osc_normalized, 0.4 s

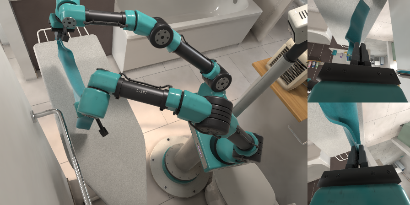R 825 -386 1168, 30 -7 -95, 93 24 28, 6. L 735 -1 1160, 11 -46 -88, 98 22 0, 3. Camera 737 456 1939, -28 -48 -83, -96 22 19

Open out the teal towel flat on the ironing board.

[0.000, 0.000, 0.000, 0.000, 0.000, 0.000, 0.88, 0.000, 0.000, 0.000, 0.000, 0.000, 0.000, 1.00]
